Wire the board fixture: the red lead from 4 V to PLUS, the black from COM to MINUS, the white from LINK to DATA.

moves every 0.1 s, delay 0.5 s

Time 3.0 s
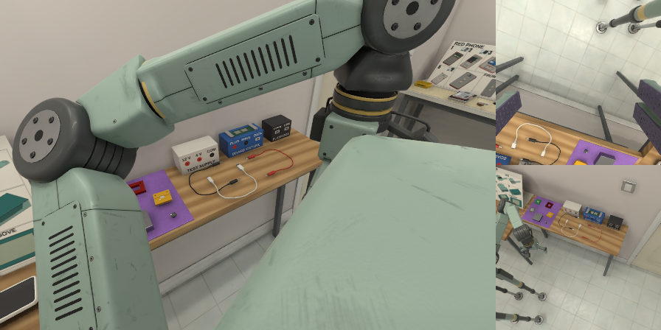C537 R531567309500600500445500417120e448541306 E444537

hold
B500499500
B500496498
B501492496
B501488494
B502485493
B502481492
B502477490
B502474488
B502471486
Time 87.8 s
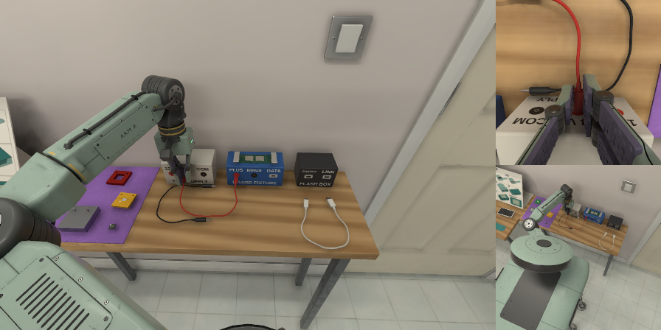C541 R453617365501600495400501502010e420571285 E500541

R500500500
hold
hold
R499500499
hold
R499501499
hold
R500500499
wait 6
R500500498499500500514
R500500498499500500513
hold
R500500500500500500500
hold
hold
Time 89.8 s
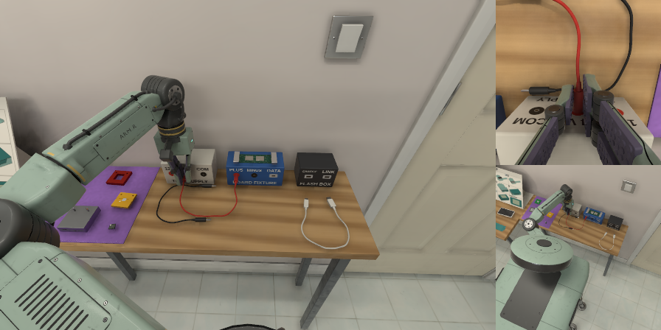C541 R453617365501600495400501502010e420571285 E500541

hold
hold
R500495498501501500500
R500489496502503500500
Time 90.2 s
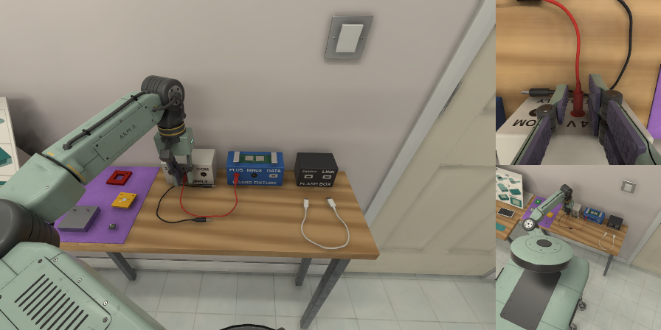C541 R453617364501600494400501502023e420571285 E500541

R499485493504505501500
R500486491504507501500e495492487
R500491489502510500500e496487486
R500496488501514500500e497485486
R500498487500515500500
R502498487500515500500
R503499486499515500500
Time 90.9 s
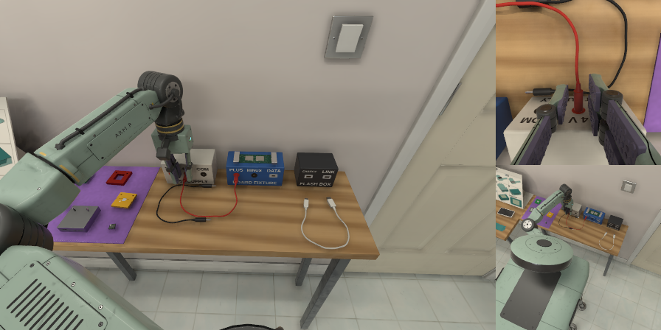C541 R453614362500600498400500506023e418569282 E500541

R503498486499516500500e497500491
R503498487500515500500
R503498487500515500500
R504499488500515499500e497501492
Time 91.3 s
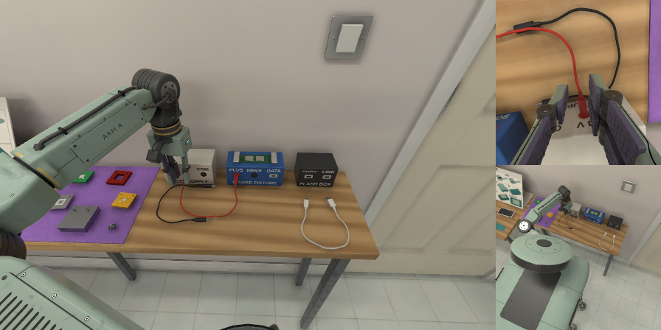C541 R453611357500600500403500525023e417565276 E500541

R504500487499515499500e498493489
R505500486499515500500e499487487
R504500486500515500500
R504500486500516500500
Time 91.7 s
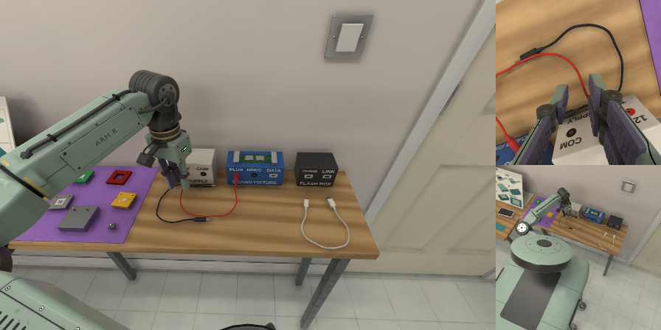C541 R454610351499600500411499546023e415565272 E500541

R504501486500515500500e497503491
R504501486500515500500
R505501487499515500500
R505501487499515500500
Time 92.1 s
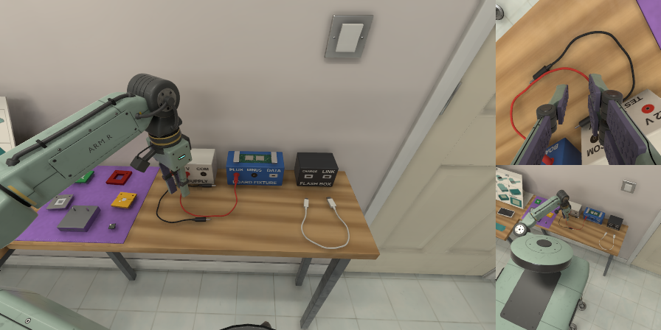C541 R456610346500600500424500565023e414563267 E500541

R505502486500515499500
R504503486500516499500e497503490
R503505487500515500500e499495488
R505509487500515500500e500490488
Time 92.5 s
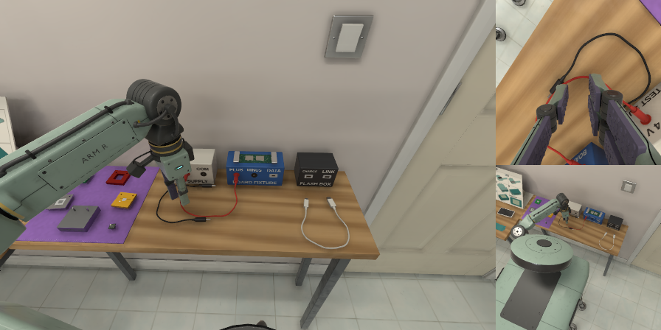C541 R458610340500600500441499581023e413564263 E500541

R506511487499515500500
R506512486499516500500
R506514487500515500500e498510492
R505513488500513500500
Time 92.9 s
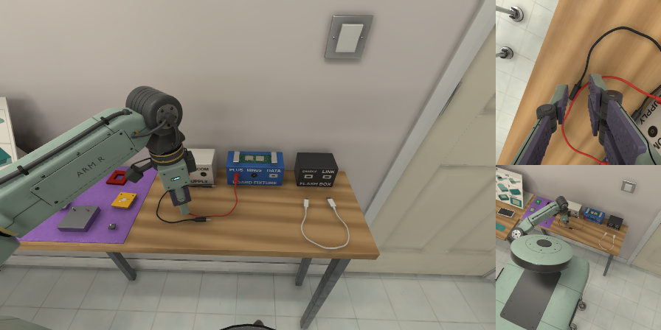C541 R460611334500600500461500592023e412567259 E500541

R504511488500512500500
R503509491500509499500
R502506494500506499500
R501503497500503500500
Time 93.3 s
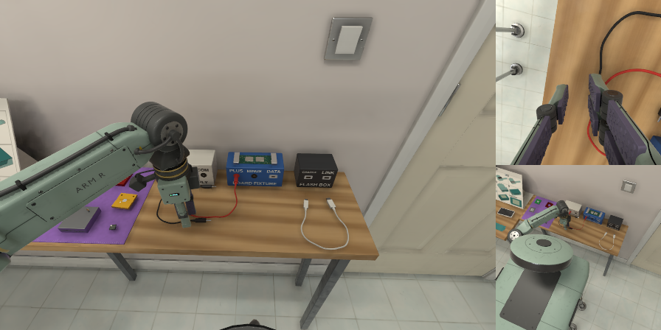C541 R462616328500600500483500599023e411567255 E500541

hold
hold
hold
R498501500
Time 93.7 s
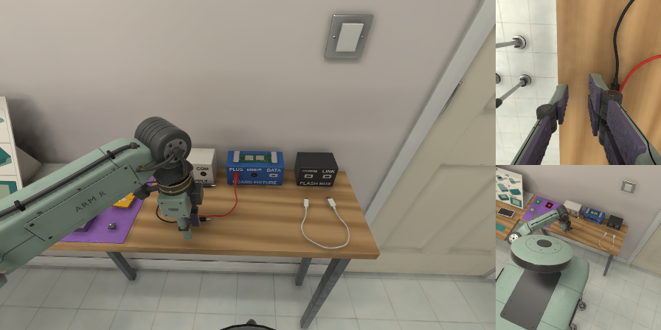C541 R464620323500600500501500600023e410570252 E500541

R496502501
R492503501
R490504502
R489504503
R489504505
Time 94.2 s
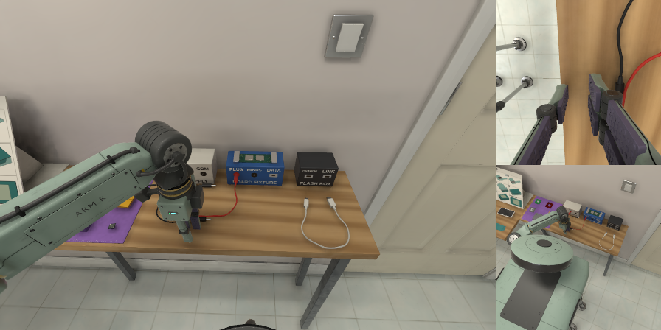C541 R464621323500600500503500600023e410571251 E500541

R490504506
R492504506e500499501
R494503508
R495501510
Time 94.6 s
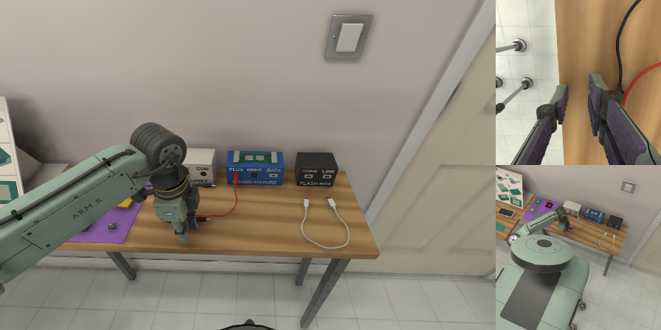C541 R461622323500600500503500600023e410572250 E500541

R497501512
R498501513
R499502513
R500502513
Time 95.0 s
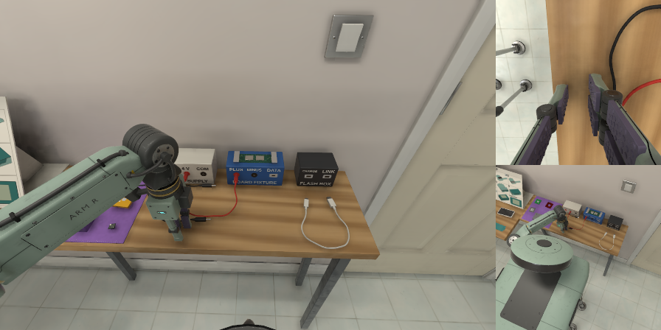C541 R457624325500600500503500600023e409574249 E500541

R502503512
R505504510
R507504506
R508503504
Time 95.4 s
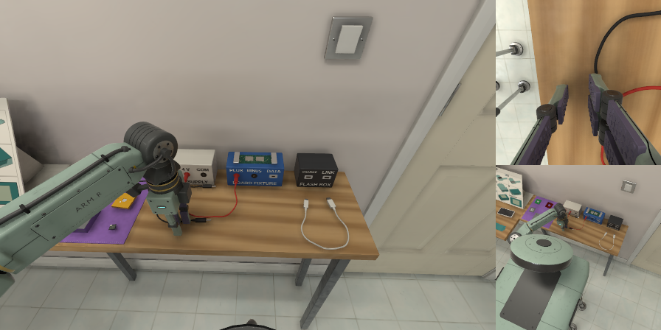C541 R456625330500600500503500600023e410574253 E500541

R510502501e502497506
R512502500
R512502499
R511501500
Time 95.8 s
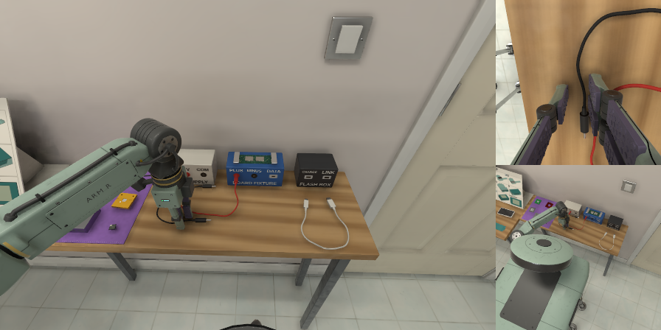C541 R457627335500600500503500600023e410575258 E500541

R509500500
R507499500
hold
hold
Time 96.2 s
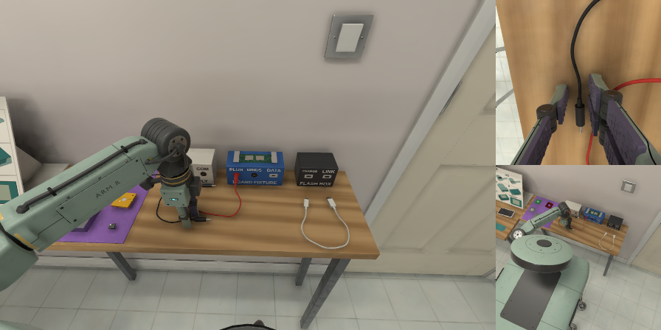C541 R461627336500600500503500600023e411573261 E500541

hold
R501501502500498500500
R502502502500497500477
R501502502
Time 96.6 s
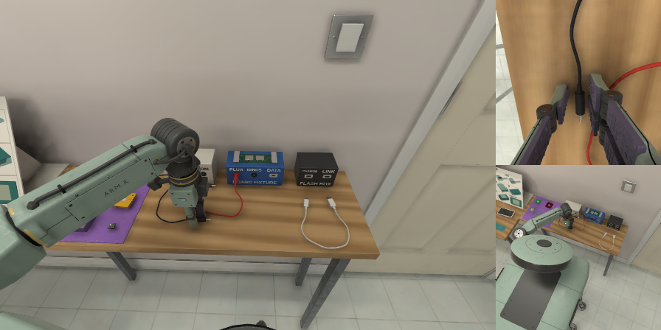C541 R465627336500600500503500600023e411573263 E500541

R500501501500499500500
hold
hold
hold
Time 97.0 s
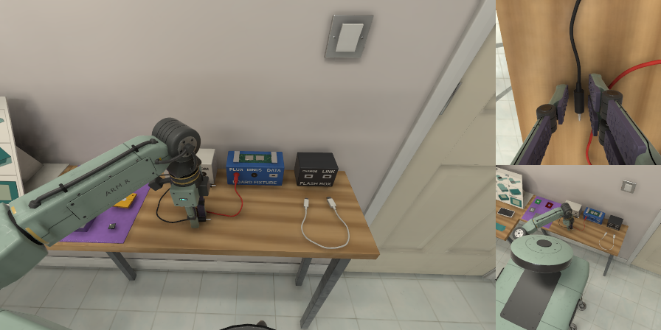C541 R465627336500600500501500600023e412573264 E500541

hold
hold
hold
hold
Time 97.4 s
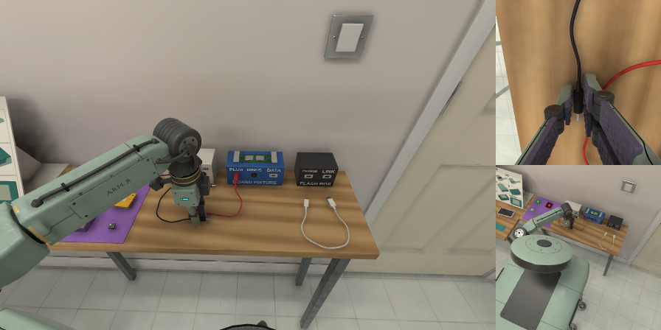C541 R465627337500600500500500600010e412574264 E500541

hold
hold
R500499497
R501497493
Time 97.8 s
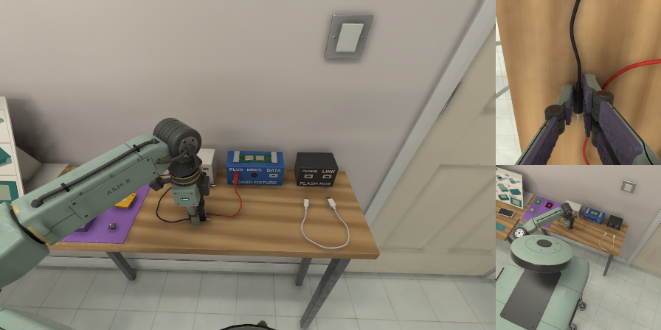C541 R465627337500600500500500600010e412574264 E500541

R503496488
R505495484500499500500e498494489
R508495481499496500500
R511496479499494500500
R514498480500493500500
R516498482500493499500
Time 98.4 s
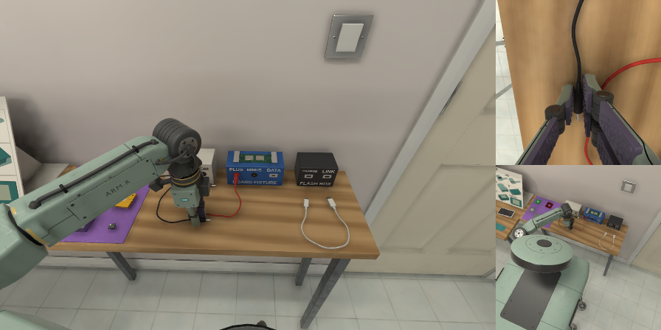C541 R465627335500600500500500600010e411573263 E500541

R518498484499492499500
R518498485499490500500
R519499485500488500500e502489502
R521499484500486500500
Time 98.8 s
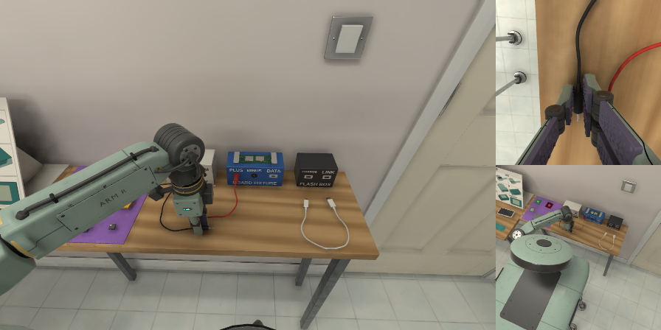C541 R469626328499600500495500600010e411572259 E500541

R522499486500485500500
R524499487500485499500
R525499487499485499500
R525499489499486499500
